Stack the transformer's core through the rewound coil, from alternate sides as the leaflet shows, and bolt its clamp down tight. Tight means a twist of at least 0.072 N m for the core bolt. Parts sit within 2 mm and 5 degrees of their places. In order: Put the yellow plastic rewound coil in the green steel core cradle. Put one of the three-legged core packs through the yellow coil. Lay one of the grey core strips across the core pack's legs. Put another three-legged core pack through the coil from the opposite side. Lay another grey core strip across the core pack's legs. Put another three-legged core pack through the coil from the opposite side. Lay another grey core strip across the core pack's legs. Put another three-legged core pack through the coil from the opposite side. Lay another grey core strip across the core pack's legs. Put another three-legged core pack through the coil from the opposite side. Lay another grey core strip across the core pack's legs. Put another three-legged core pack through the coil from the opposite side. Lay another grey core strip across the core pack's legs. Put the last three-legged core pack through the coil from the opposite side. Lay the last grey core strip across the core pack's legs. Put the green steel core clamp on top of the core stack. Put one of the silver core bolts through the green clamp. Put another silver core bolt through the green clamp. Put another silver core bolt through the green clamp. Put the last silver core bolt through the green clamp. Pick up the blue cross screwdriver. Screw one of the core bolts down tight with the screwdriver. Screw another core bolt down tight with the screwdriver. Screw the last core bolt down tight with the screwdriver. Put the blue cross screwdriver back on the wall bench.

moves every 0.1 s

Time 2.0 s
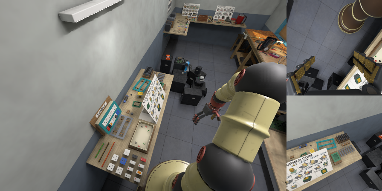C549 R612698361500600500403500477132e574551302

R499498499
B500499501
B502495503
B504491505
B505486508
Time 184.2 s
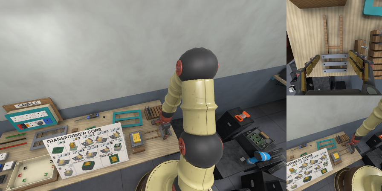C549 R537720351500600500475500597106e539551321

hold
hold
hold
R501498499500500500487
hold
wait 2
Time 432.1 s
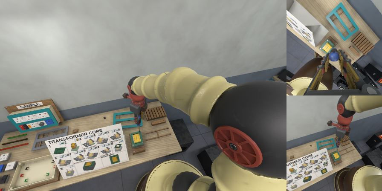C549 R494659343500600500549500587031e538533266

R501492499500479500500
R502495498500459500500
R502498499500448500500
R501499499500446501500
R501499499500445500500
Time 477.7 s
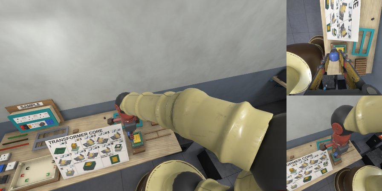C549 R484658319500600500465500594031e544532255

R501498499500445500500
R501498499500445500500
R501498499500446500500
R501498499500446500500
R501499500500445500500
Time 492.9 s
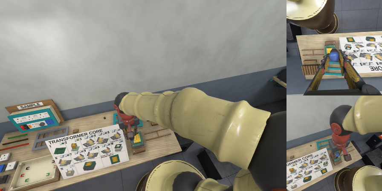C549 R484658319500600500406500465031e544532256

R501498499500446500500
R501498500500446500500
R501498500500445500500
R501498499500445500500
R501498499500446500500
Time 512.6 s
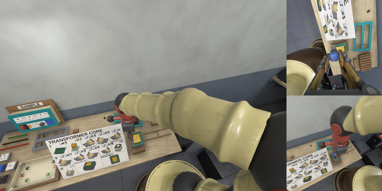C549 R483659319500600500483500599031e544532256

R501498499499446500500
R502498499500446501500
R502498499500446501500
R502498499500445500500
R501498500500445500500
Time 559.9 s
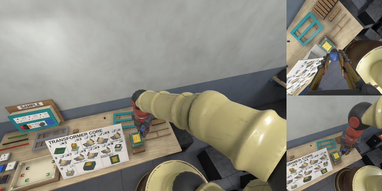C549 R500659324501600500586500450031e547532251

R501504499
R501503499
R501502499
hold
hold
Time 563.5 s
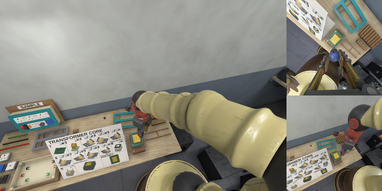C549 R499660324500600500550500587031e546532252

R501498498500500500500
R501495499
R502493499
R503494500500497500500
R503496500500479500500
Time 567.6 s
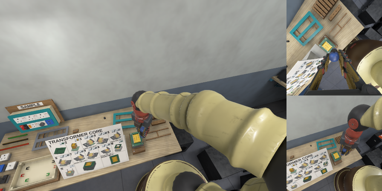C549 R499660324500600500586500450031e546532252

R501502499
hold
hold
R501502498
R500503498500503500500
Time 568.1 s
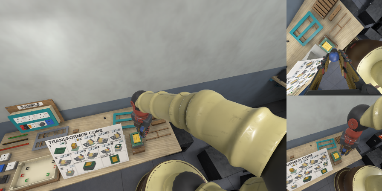C549 R499660324501600500586500450031e546532252

R500503498500521500500
R501503499500541501500
R502503499500553501500
R501503498500555501500
R501503498501555501500
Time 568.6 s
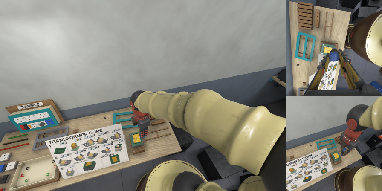C549 R499661324501600500535499407031e546532253

R501502498501555501500
R501502499501555501500
R501502499500555501500
R502502499500555501500
R502502499501555501500
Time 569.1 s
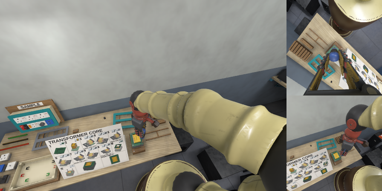C549 R499661324502600499442500418031e546532253

R502502498501556501500
R501502498501552501500
R501502499500533501500
R501502499500513501500
hold
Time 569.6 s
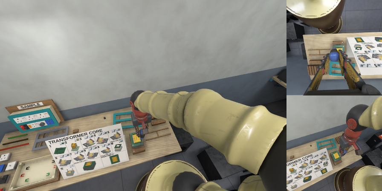C549 R499661324501600499404501473031e546532253

hold
R501502499501522501500
R501502499501544501500
R502502499501555501500
R502502499501555501500
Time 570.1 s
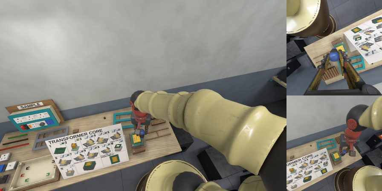C549 R499661323501600499403501522031e546532253

R502502499501555501500
R501502499501555501500
R501502499501555501500
R501502499501555501500
R502502499501556501500
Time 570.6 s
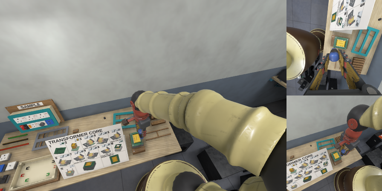C549 R499661324500600500464501593031e546532252

R501502499501556501500
R501502499501555500500
R501502499500551500500
R502502499500534501500
hold
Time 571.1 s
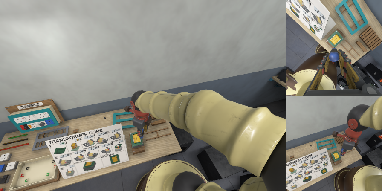C549 R499661324500600500548500588031e546532252

hold
hold
R501498499
R501494499500500500500
R502493499
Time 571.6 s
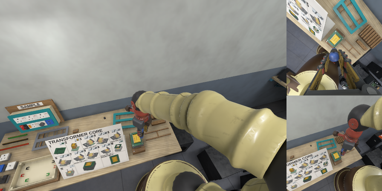C549 R499660323500600500550500587031e547532251

R503494499500497500500
R503497500500479500500
R502498500500458500500
R501498500500447500500
R501498500500446500500
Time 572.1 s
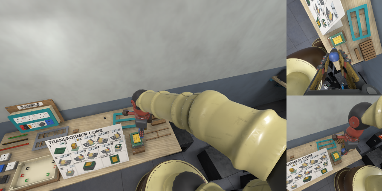C549 R499659324500600500503500600031e547532251

R501499500500446501500
R501499499500446501500
R502499499500446500500
R502498499500446500500
R501498500500445500500
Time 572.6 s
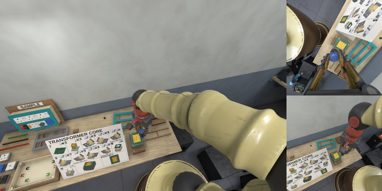C549 R499659324500600500419500559031e547532251

R501498500500445500500
R501498499500445500500
R501498499500446500500
R501498499500446500500
R501498499500446500500
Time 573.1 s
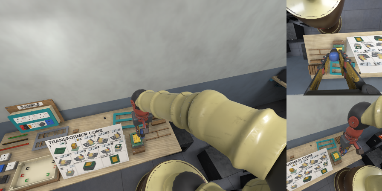C549 R499659323501600500406500465031e547532251

R501498499500445500500
R501499499500445500500
R501499499500446500500
R501498500500446500500
R502498500500445501500
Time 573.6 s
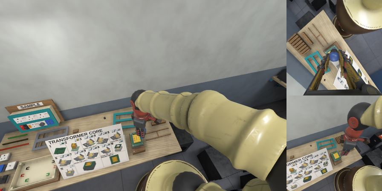C549 R499659323501600500477500403031e547532251

R502498499500445501500
R502499499500446500500
R501498499500446500500
R501499499500445500500
R501498499500449500500
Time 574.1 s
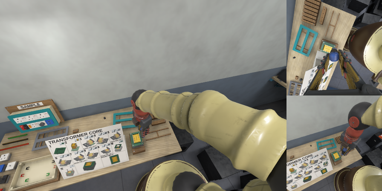C549 R499659324500600500568500427031e547532251

R501498499500467500500
hold
hold
hold
R501499500
R501500500
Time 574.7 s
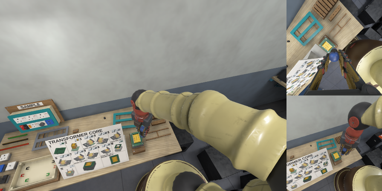C549 R499659324500600500586500449031e547532251

R501502500500499500500
R501504499
R501504499
R501503499
R502503499
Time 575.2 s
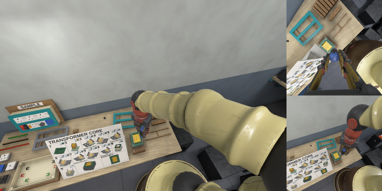C549 R499661324501600500587499450031e546532252

hold
hold
hold
R501503498
R500503497501504500500
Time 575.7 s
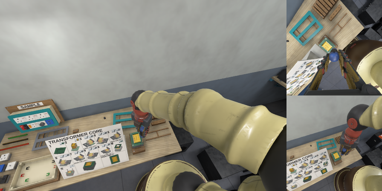C549 R499661324501600499587499450031e546532253

R500503497501522501500
R501503498501542501500
R502503498500552501500
R502503499500555501500
R502503498500555501500
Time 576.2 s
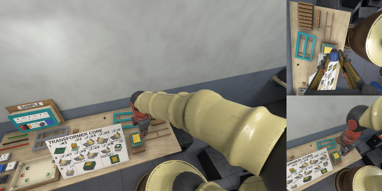C549 R499661324501600500536499407031e546532253

R501503498501555501500
R501503498501555501500
R501503499501552502500
R502503499500534502500
R502503499500514501500
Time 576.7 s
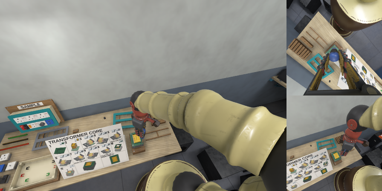C549 R499661324501600500452500412031e546532253

hold
hold
R502502498500522501500
R502502498500544501500
R502502498500554501500
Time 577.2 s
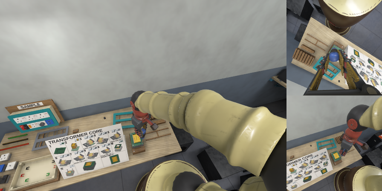C549 R499661324501600500427500432031e546532252

R501502498500551501500
R501502499500534501500
hold
R501502499500504501500
hold
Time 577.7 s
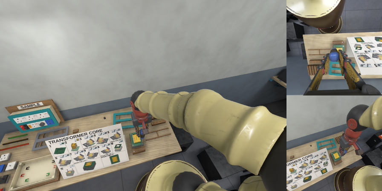C549 R499661324501600500404501473031e546532253

hold
R502502498500522501500
R502503498500544501500
R501503499500555501500
R501502499500553501500
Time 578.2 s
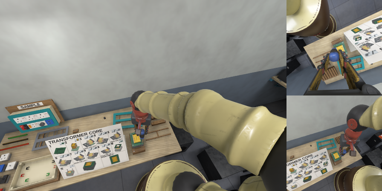C549 R499661324501600500402501521031e546532253

R501502499500535501500
R501502498501516501500
hold
hold
R502502499500499501500
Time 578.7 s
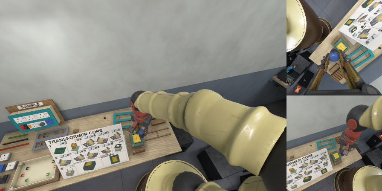C549 R498661324501600500413501549031e546532253

R501502499500497501500
R501502499
hold
R502500499
R502499499
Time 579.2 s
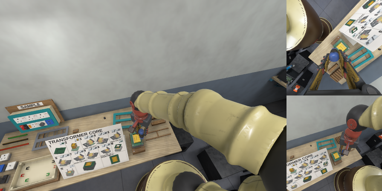C549 R499661324501600500411501546031e546532253

R502498499
R501497499
R501496499
hold
R502498499500500501500
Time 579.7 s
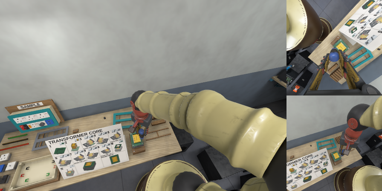C549 R499660323500600500411500546031e546532251

hold
hold
R501497500
R500496500
R500496499
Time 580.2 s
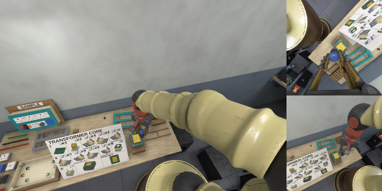C549 R499660323500600500411500546031e547532251

R501496499
hold
hold
hold
R501493499
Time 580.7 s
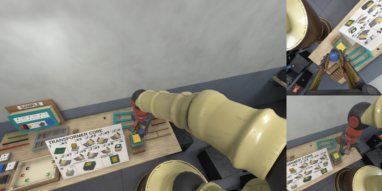C549 R499659323500600499411500546031e547532251

R501488498500497500500
R501485499500483500500
R501486499500468500500
R501488500500460500500
R501490500500459500500
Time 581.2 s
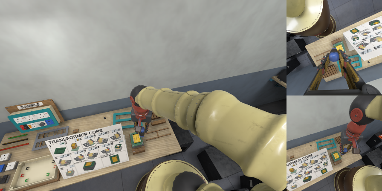C549 R499653323500600500400500503031e549532248

R499493501500459500500
R496494503500459500500
R493496505500459500500
R491497507500459500500
R490498508500459500500
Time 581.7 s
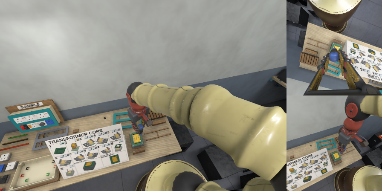C549 R495651326501600500424500434031e547531251

R489499509500459500500
R487498510500459501500
R486499510500459501500
R486498511501459501500
R486498511501458500500
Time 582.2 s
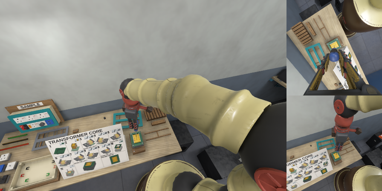C549 R488651332500600500489500401031e542531257

R486497511500458500500
R486499510500459500500
R488499510500459501500
R490499508500459501500
R492498507500459501500
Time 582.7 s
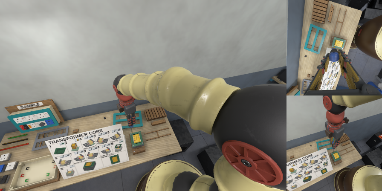C549 R481651337501600500559499419031e537532264

R493499505501459501500
R495500504501458501500
R498501502501458500500
R500502500500459500500
R501504499500459500500
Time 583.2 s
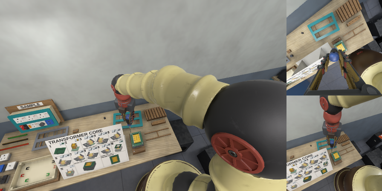C549 R479653339500600500598500481031e535532266

R501506499500459500500
R501507499500461500500
R501507499500475500500
R502506499
R502503499
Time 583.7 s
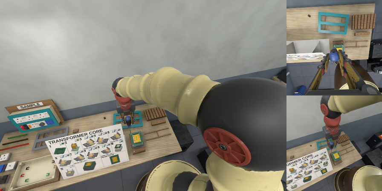C549 R479657339500600500597500525031e534533268

hold
hold
R502499498
R503500498
R503500498500499500500
hold
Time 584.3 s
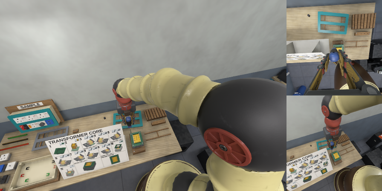C549 R479658338500600500597500526031e534533268

hold
R500498500
R500499500
R501501500
R502504499
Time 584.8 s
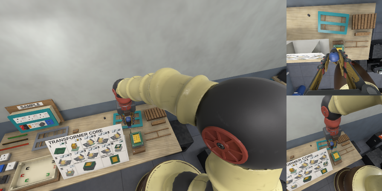C549 R479659339500600500597500526031e534533268

R502505499
R501504499
hold
hold
R502502499
R502502499500504500500
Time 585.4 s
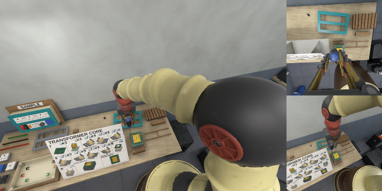C549 R479660339500600500597500526031e533533269

R502502498500522500500
R501502498500542500500
R501502499500552500500
R501502499500555500500
R502502499500555500500
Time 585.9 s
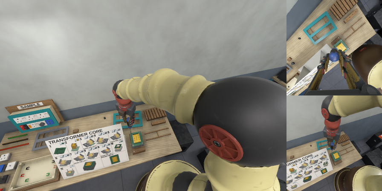C549 R479660339501600500587500450031e533534269

R502502498500555500500
R502502499500555500500
R502502499500555500500
R502502499500555500500
R501502499500555500500
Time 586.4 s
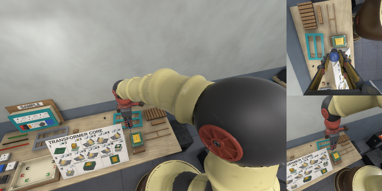C549 R479660339501600500507500400031e533534269

R502502498500555500500
R502502498500555501500
R502502499500556501500
R502502499500556500500
R501502499500555500500
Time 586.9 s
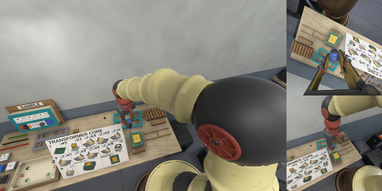C549 R479660339501600500421500439031e533534270

R501502498500555500500
R502502498500555501500
R502502498500555501500
R502502498500555501500
R501502498500555500500
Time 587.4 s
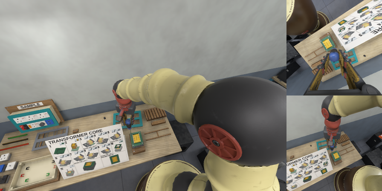C549 R479660338500600500405500532031e533534270

R501501498500555500500
R502501499500555501500
R502502499500555501500
R502502499500556501500
R501502498500556500500
